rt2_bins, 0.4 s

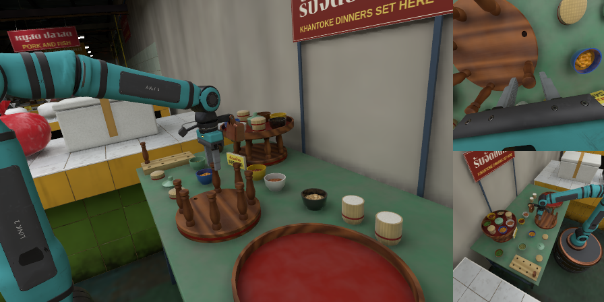R 576 135 136, 0 0 -100, 0 100 0, 46. Base. Camera 233 -664 465, 42 85 -31, 87 -48 -13

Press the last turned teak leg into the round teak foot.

0 124 144 159 128 128 128 149 128 128 128
